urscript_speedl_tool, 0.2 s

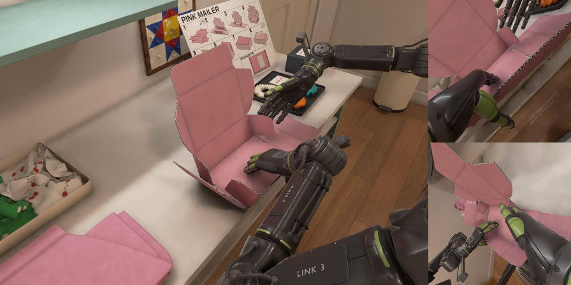R 216 465 720, -11 6 -99, -79 60 12, 29, tips 56 104 75, 27 142 98, 4 154 102, -17 145 97, -39 120 89. L 150 585 546, -6 100 8, 60 10 -80, 96, tips 15 12 123, 21 -104 125, 4 -106 125, -13 -107 122, -28 -104 103. Base. Camera 596, 0 64 77, 100 0 0

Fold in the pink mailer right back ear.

speedl(in_tool([0.004, 0.020, 0.065, -0.21, -0.08, -0.09]), a=5) # right
rq_move(177) # right
set_thumb([0.000, 0.000, 0.000]) # right
set_index([0.000, 0.000, 0.000]) # right
set_middle([0.000, 0.000, 0.000]) # right
set_ring([0.000, 0.000, 0.000]) # right
set_little([0.000, 0.000, 0.000]) # right
speedl(in_tool([0.001, 0.001, -0.001, 0.00, 0.00, 0.00]), a=5) # left
rq_move(0) # left
set_thumb([0.000, 0.000, 0.000]) # left
set_index([0.000, 0.000, 0.000]) # left
set_middle([0.000, 0.000, 0.000]) # left
set_ring([0.000, 0.000, 0.000]) # left
set_little([0.000, 0.000, 0.000]) # left
set_base([0.000, 0.000, 0.00])
